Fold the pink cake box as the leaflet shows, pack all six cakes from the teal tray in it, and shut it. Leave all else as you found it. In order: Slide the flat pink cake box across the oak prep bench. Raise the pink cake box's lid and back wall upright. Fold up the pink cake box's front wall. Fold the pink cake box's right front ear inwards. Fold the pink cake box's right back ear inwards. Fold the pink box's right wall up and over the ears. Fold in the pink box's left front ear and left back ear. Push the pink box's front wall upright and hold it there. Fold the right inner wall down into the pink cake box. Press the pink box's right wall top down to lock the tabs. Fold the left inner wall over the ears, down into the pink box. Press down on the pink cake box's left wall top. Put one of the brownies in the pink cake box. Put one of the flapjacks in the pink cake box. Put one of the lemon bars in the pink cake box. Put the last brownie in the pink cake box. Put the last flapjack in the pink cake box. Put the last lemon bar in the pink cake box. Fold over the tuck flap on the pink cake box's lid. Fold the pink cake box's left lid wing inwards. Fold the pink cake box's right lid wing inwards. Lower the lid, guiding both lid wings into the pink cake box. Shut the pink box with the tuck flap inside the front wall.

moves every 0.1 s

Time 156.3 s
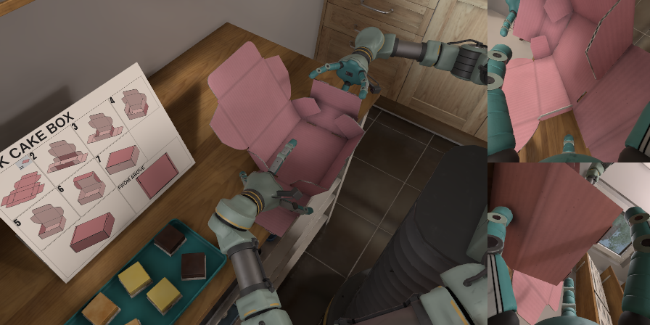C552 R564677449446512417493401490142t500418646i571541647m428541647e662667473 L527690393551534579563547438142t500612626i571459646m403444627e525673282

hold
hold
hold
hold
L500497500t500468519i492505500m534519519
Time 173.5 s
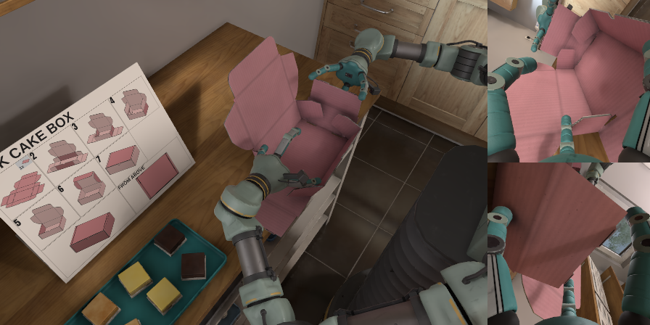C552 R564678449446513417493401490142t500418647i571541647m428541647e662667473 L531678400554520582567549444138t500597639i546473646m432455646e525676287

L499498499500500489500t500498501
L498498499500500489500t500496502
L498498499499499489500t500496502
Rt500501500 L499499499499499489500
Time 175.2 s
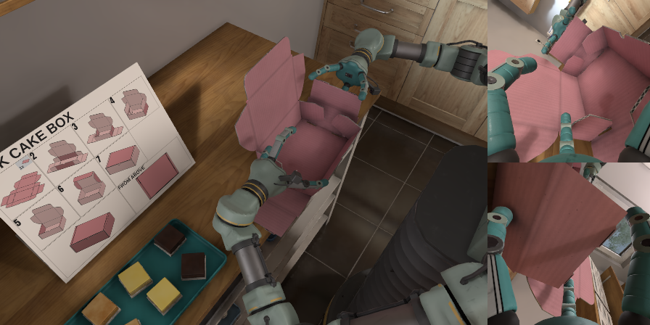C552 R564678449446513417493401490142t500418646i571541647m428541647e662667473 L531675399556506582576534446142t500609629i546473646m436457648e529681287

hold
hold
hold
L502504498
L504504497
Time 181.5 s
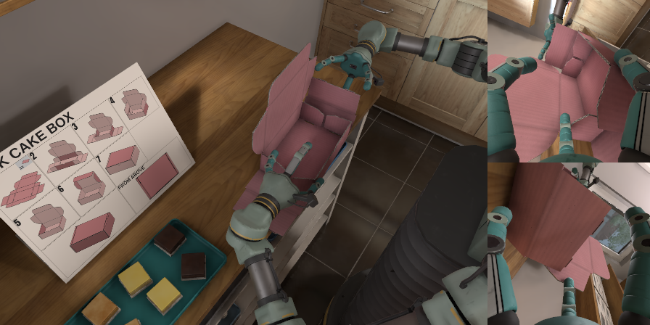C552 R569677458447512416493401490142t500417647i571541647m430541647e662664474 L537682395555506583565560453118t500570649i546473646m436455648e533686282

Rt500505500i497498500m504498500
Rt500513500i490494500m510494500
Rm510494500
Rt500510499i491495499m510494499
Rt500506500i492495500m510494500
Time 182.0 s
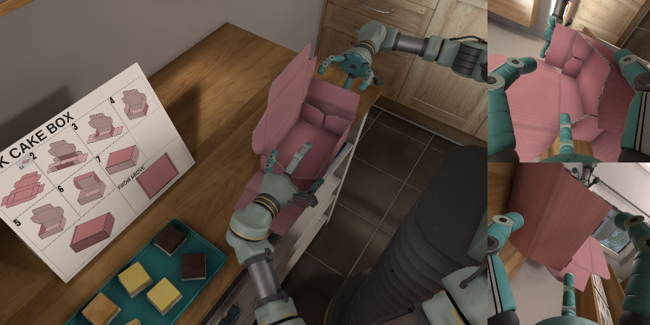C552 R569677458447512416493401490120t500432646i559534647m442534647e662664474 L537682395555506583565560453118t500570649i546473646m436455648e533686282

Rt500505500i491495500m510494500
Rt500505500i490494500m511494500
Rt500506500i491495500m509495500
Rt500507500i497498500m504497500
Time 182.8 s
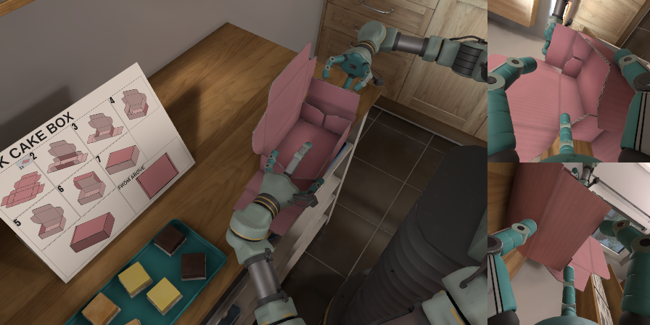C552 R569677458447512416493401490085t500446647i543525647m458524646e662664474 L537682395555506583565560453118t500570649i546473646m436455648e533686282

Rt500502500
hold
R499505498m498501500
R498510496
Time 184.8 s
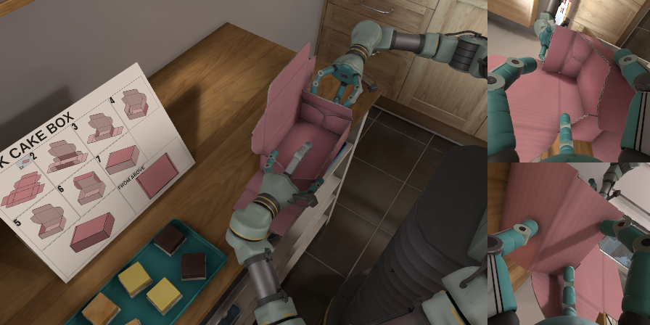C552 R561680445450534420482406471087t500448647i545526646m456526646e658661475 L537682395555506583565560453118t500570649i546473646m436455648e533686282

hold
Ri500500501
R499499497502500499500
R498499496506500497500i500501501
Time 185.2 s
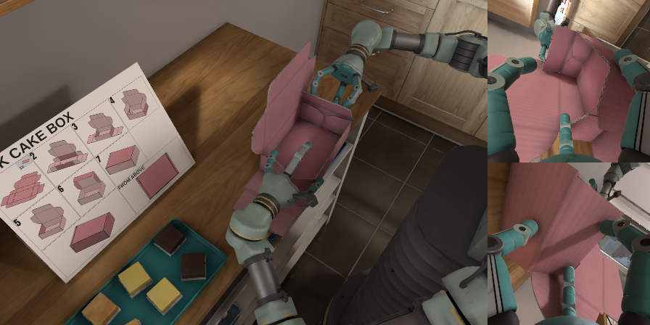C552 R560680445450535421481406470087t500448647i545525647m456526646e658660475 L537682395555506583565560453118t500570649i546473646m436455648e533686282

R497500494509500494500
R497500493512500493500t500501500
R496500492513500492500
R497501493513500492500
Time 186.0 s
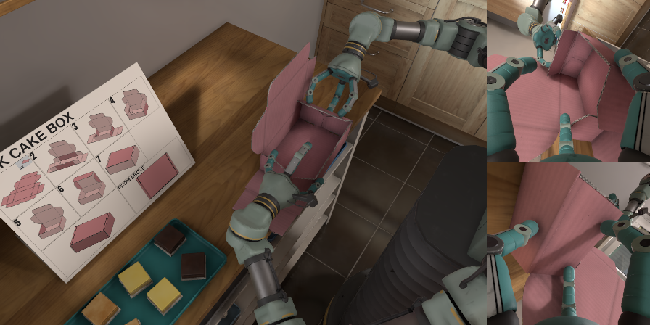C552 R558682442458561432468420449087t500449647i545527647m456526646e653651476 L537682395555506583565560453118t500570649i546473646m436455648e533686282

R496503493513500492500
R496504494513501492500
R496504494513500492500i499499500
R496506494513500492500
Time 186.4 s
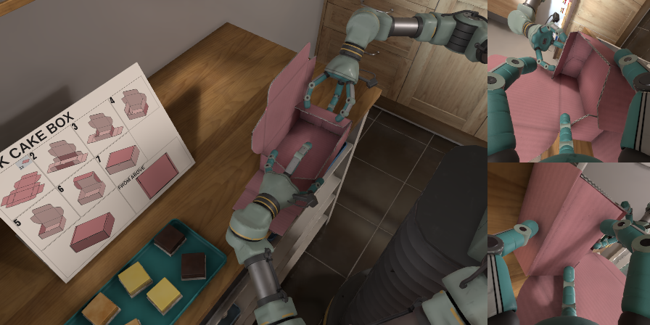C552 R557684440465574443461433437087t500449647i545526647m456526646e649645476 L537682395555506583565560453118t500570649i546473646m436455648e533686282

R496509494513500492500
R496511494512501493500
R497513495511501493500
R498515496509500494500
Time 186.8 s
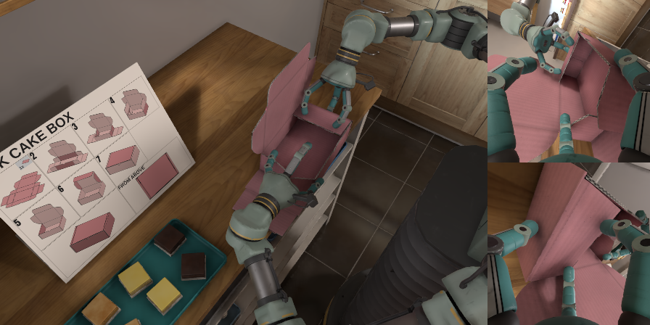C552 R556687439471584453456445429087t500449647i545526647m456526646e644642475 L537682395555506583565560453118t500570649i546473646m436455648e533686282

R499513497507500496500
hold
Rt500499500i499499500
hold
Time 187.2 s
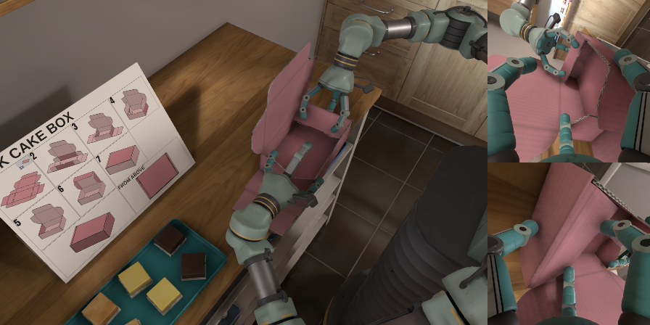C552 R556690439473586457454450427088t500448647i545526646m455526646e642641475 L537682395555506583565560453118t500570649i546473646m436455648e533686282

R500501499
hold
R500501499501500499500t500504500i496497500m503497500
R500504499505500497500t500505500m504497500
R500506499510500494500t500501500
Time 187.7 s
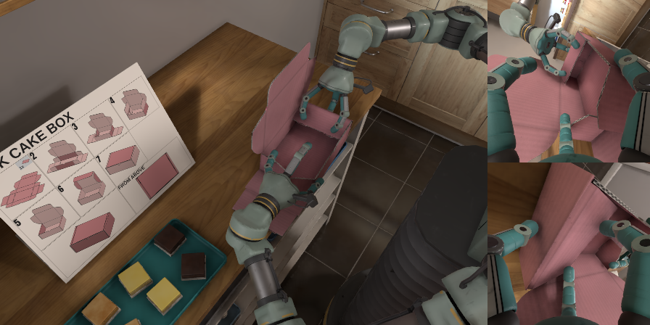C552 R556690439474587458454450426086t500449647i544526646m456526646e641641475 L537682395555506583565560453118t500570649i546473646m436455648e533686282

R500508500514500491500t500499500i496497500m504497500
R500508500515500491500i496497500m504497500
R499506500511501493500i496497500m504497500
Rt500506500i494496500m506496500
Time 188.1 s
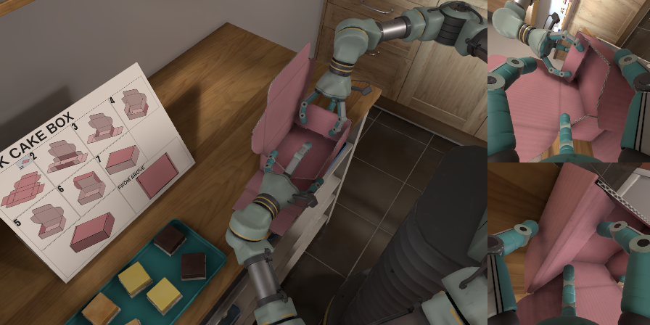C552 R556693439482594472450467420081t500449647i541524646m460524646e635636473 L537682395555505583565560453118t500570649i546473646m436455648e533686282

Rt500517498i482489496m518489496
R501501501501500499500t500527494i470482490m530482490
Rt500525493i471483489m529483489
Rt500520496i485490495m516490495
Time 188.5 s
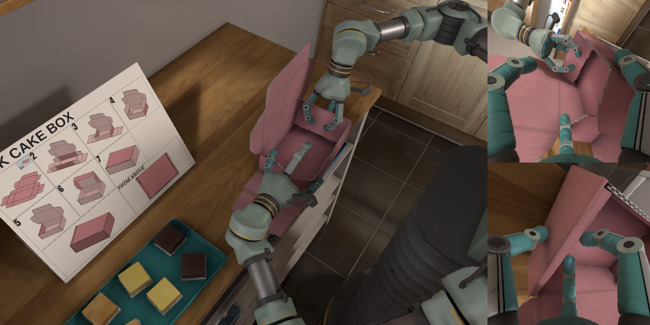C552 R556694440483595474449469420033t500465644i516511640m484511640e634636472 L537682395555506583565560453119t500570649i546473646m435454647e533686282

R500498498t500512498i498498501m502498501 Lt500496501
Rt500506500i506502505m494502505 L501503499m492506499
Rt500504500i508503505m492503505 Lt500495501m493507499
R500500498504500497500t500503500i508503504m492503504
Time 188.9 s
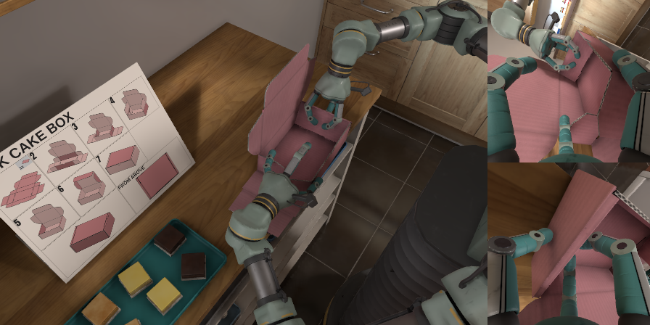C552 R556694440484595474449470420028t500469645i514510642m486510642e634635472 L537682395555506583565561453119t500569649i546473646m434453646e533686282

R501502499509500494500t500501500i510504503m490504503 Lt500498500
R501504500513500492500t500499501i511505503m489505503
R502505500514500492500t500498501i510504503m490504503
R502505501511500494500i508503502m492503502
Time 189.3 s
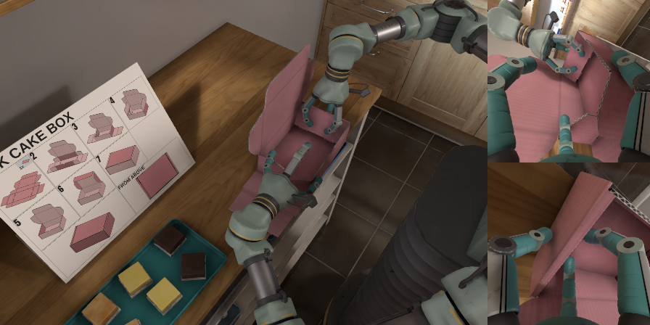C552 R557696440490598485447482417047t500467646i526516646m474516646e629632470 L537682395555506583565561454118t500567649i546473646m434453647e533686282

Ri506501501m494502501
hold
hold
hold
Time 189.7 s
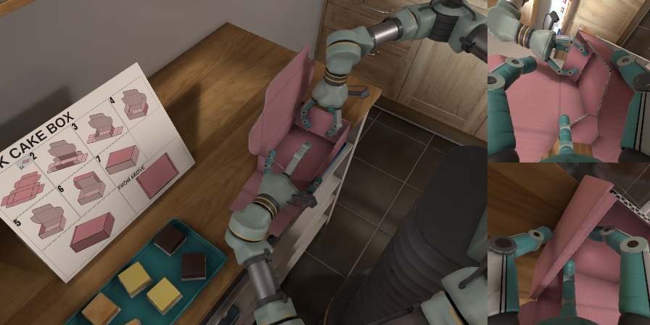C552 R557697440493599491447489416055t500466647i531519647m469518647e627630469 L537682395555506583565561454118t500567649i546473646m435453647e533686282

R501499500i501498500m500499500
R501500501501500499500t500505500i493494500m507495500
R502502502504500497500i491494500m510494500
R503503503506500496500t500506500i495496500m505497500
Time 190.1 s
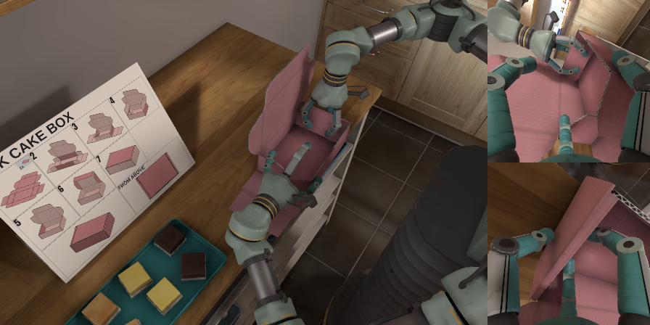C552 R557697441495600493446491416044t500471647i526516648m474515647e626630469 L537682395555506583565561454118t500567649i546473646m434453646e533686282

R504504503508500495500t500505500i494496499m506496499
R503503503507500496500t500506498i492495497m508495497
Rt500511496i484490494m515491494
R502501502t500513494i482488491m518489491
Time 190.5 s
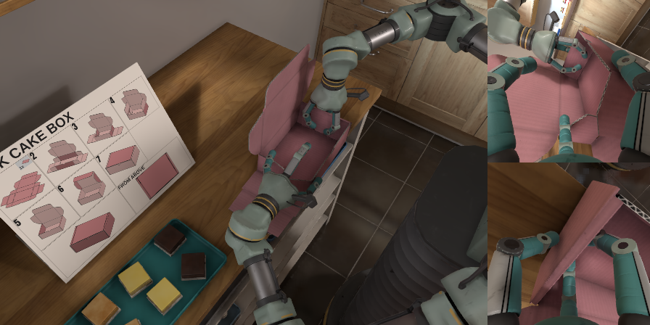C552 R558698442499600500446499416024t500479644i517511645m483511644e624628467 L536682395555506583565561454118t500567649i546473646m435453647e533686282

Rt500497501i502500501m498500501
Rt500494503i509504504m491504504
Rt500492504i514506506m487506506
Rt500497501i510504503m490504503
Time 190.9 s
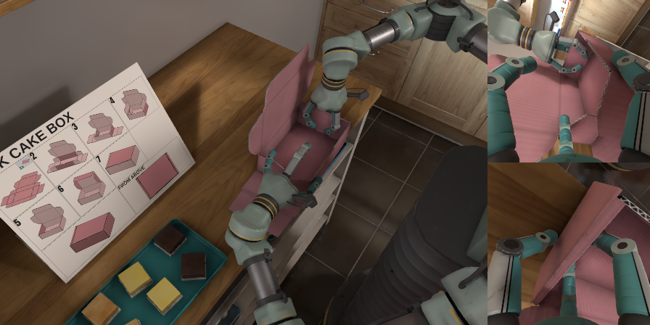C552 R558698442499600500446500416033t500475647i520513647m479513646e624628467 L537682395555506583565561454118t500567649i546473646m435453647e533686282

Ri507502501m493502502
Rm496501501
Rt500501500i502499500
Ri500498500m500499500
R501500500501500498500m501498499
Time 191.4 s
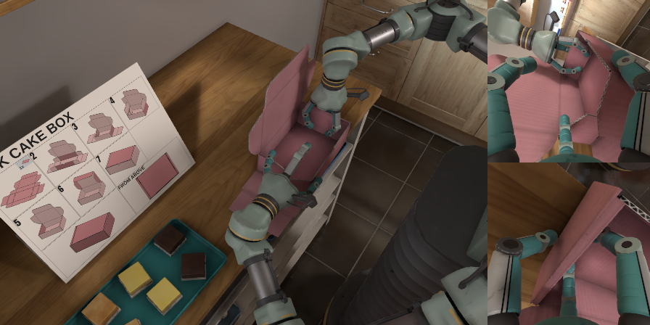C552 R558698442499600500446500416041t500475647i526515648m474515648e624628467 L537682395555506583565561454118t500567649i546473646m435453647e533686282

R501501499502500497500i498497499m502498499
R501502500503501497500i497497499m503497499
R501503500504501497500i497497499
Ri497497499m503497499
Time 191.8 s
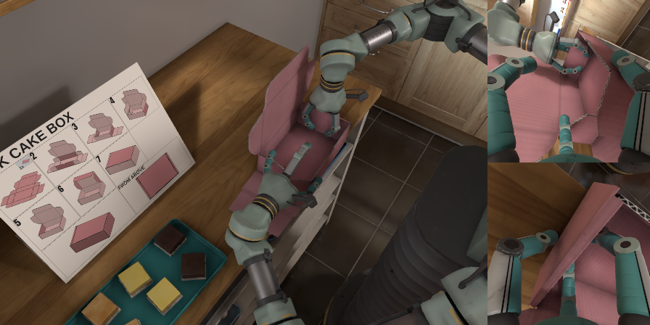C552 R558699442502600502446503416038t500475647i525514647m475514647e621628466 L537682395555506583565561454118t500567649i546473646m435453647e533686282

Rm503498499
Ri497498499
hold
Rm502498499
Rt500501500i498498500m503498499
Rt500505500i495497500m505497500
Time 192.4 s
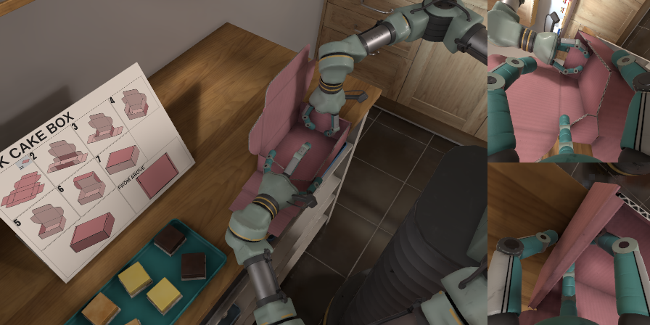C552 R558699442503600504446505416034t500475647i522512647m478513647e621627465 L537682395555506583565561454118t500567649i546473646m435453647e533686282

hold
Rt500505500i495497500
Rt500505500i495497500m505497500
Rt500505500i495497499m505497499
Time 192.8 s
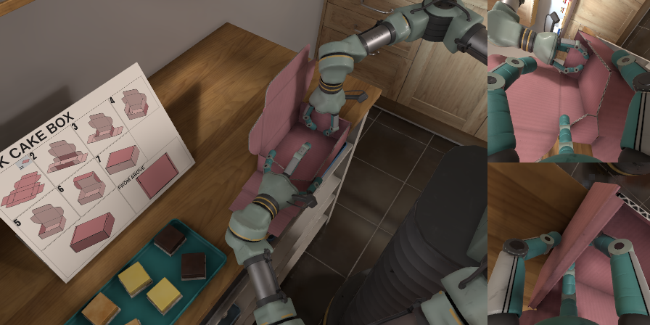C552 R558699442503600504446505416025t500480647i518511647m481511647e621627465 L537682395555506583565561454118t500567649i546473646m434453647e533686282

Rt500500499i494496499m506496499
Rt500499499i494496499m506496499
hold
Ri495496499m505496499
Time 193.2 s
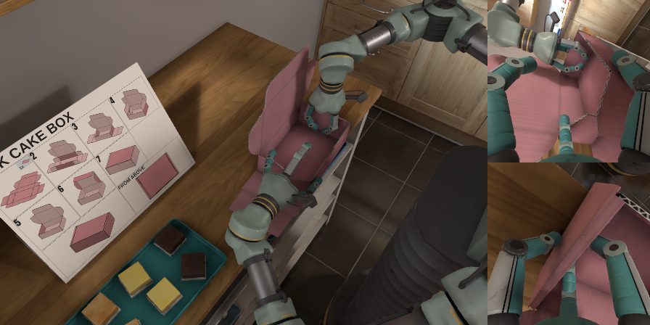C552 R558699442503600504446505416018t500480646i513508647m487508647e621627465 L537682395555506583565561454118t500567649i546473646m435453647e533686282

Ri495496499m505496499
Ri495496499
Ri495497499m505497499
Ri495497499m505497499
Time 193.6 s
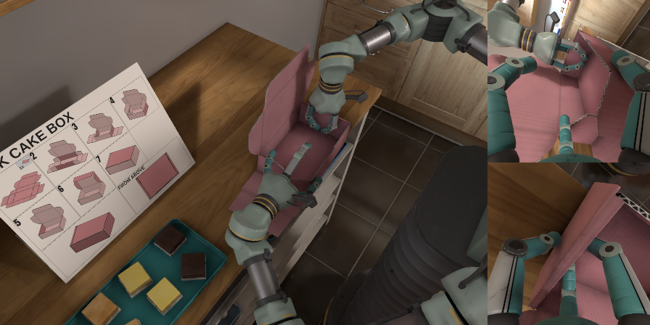C552 R558699442503600504446505416012t500480646i509506647m490506647e621628465 L537682395555506583565561454118t500567649i546473646m435453647e533686282

R501500501i495497500m505497500
R501501501i495496500m504497500
R501502501t500501500i498498499m502498499
R501502500t500510496i487492490m513492491
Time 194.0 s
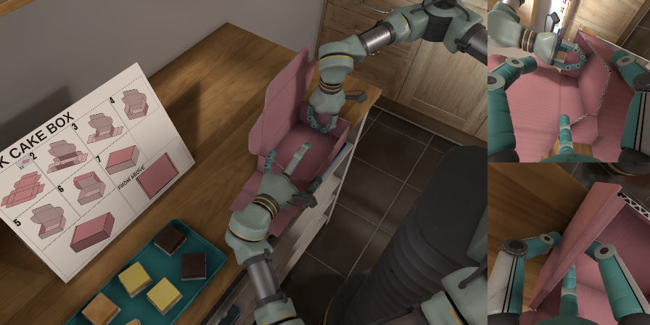C552 R558700442503600504446505416008t500480646i507505648m493505648e621628465 L537682395555506583565561454118t500567649i546473646m434453647e533686282

R501503500t500519491i477486480m523486481
Rt500523487i472484474m528484475
Ri473485476m527485476
Rt500522488
hold
Rm527485477
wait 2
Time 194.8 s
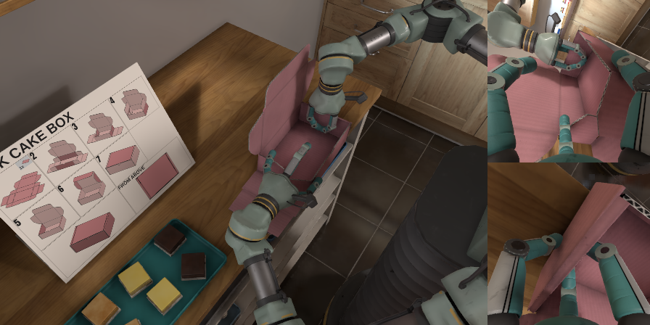C552 R558700442503600504446505416003t500483645i505503645m495503645e621628465 L537682395555506583565561454118t500567649i546473646m434453646e533686282

R501501500
R501502500
R501503500
R501504500
R501505500
R501506500
Lt500496500
Lt500494501
R501506500 Lt500493501
Lt500495501
hold
Rt500521489i474485478m526485478
R501505500t500510495i487492491m513492491
R501504499t500499500i500500501m500500501
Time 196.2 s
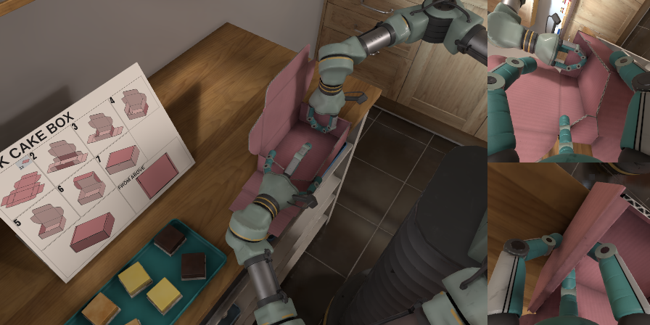C552 R558701442503600504445505416003t500483645i505503645m495503645e620628465 L537682395555506583564561454117t500565650i546473646m434453646e533686282

R500503499t500498500i501501500m499501500
R500502499t500498500i502502500m498502500
R500499499t500497500i503502499m497502499
R501497499t500491500i512507500m488507500
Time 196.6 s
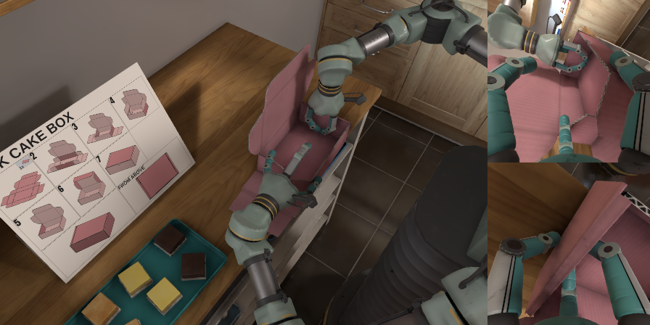C552 R558701442503600504446505416011t500478646i508505646m492505646e620629465 L537682395555506583564561453117t500565650i546473646m434453646e533686282

R501496499t500483500i520511500m480511500
Rt500486501i522512500m479511500
R501498500t500495501i519510500m482510500
Rt500503501i510505500m487506500
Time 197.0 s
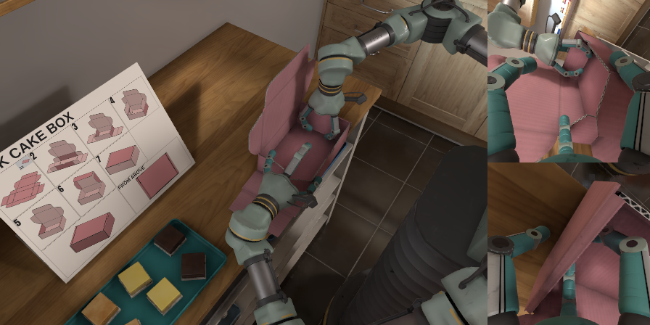C552 R558701441503600504446505416054t500465647i530518646m471518646e620628465 L537682395555506583564561453117t500565650i546473646m434453646e533686282

Rt500506500i500499501
Rt500504500i495497501m496501500
Ri494496501m505497501
Ri494496500m508496501
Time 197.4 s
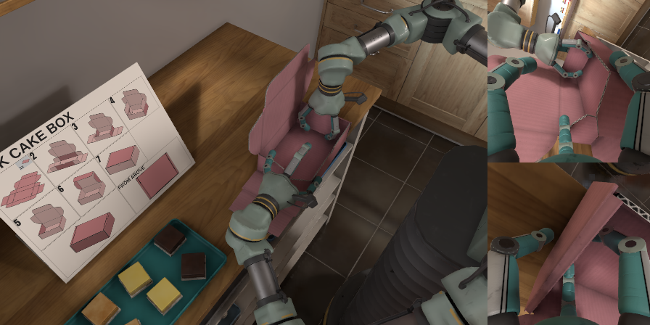C552 R558701441503600504446505416051t500470647i528517647m467518646e620628465 L537682395555506583565561454117t500565650i546473646m434453646e533686282

hold
Ri496497499
hold
Rm502499500
R501499501m502499500
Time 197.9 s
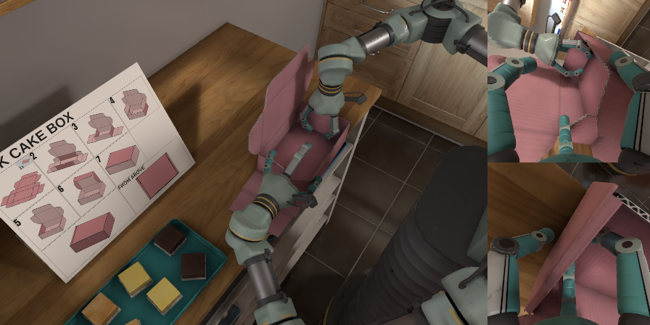C552 R558701441503600504446505416044t500470647i525515647m473516647e620628465 L537682395555506583565561454117t500565650i546473646m434453646e533686282

R502500501
hold
Rm501499500
R501499501
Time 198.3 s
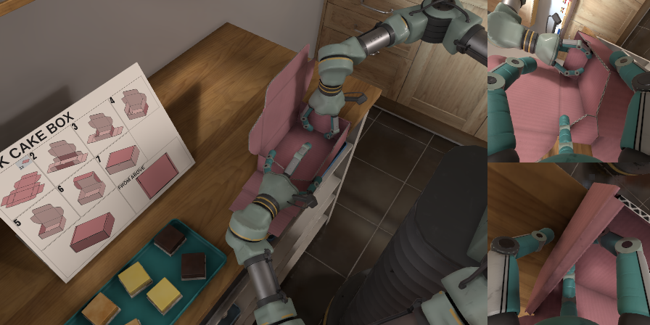C552 R558701442503600504446505416043t500470647i525515647m474515647e620628465 L537682395555506583565561454117t500565650i546473646m434453646e533686282

Rm501499499
Ri500499500
R501499500
R500497498498500501500m500499500
R500495496497500502500
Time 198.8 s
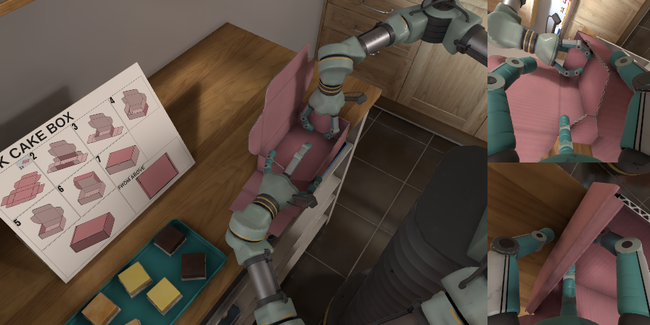C552 R558701442503600503446504416043t500470647i525515647m474515646e620628465 L537682395555506583565561454117t500565650i546473646m434453646e533686282

R499493495497501503500i501499499
R500492496497501503500
R500491497
R502490498i501500500
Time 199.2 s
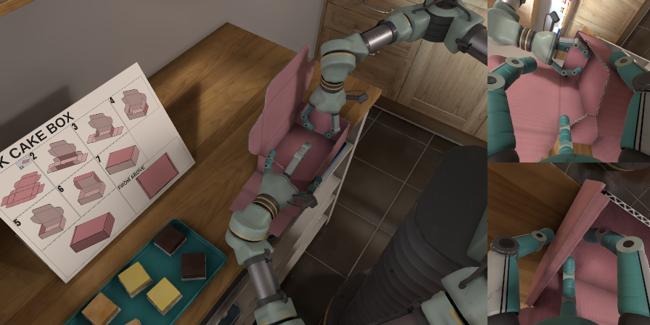C552 R557699440500600501445501417043t500470647i526514646m474515646e622628466 L537682395555506583565561454117t500565650i546473646m434453646e533686282

R503489498i500501501
R503489499i500501501
R503491500m499500500
R503494501
